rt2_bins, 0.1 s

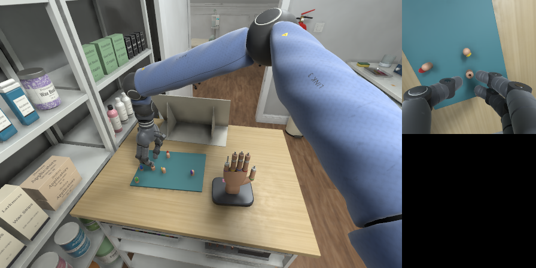R 750 202 960, -5 3 -100, -87 49 6, 22, tips 0 -23 177, 15 21 178, -15 21 178. Camera 144 -4 1569, 79 -2 -62, -3 -100 0

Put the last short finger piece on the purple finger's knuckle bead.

0 127 128 120 128 128 128 219 128 128 128 128 128 128 128 128 128
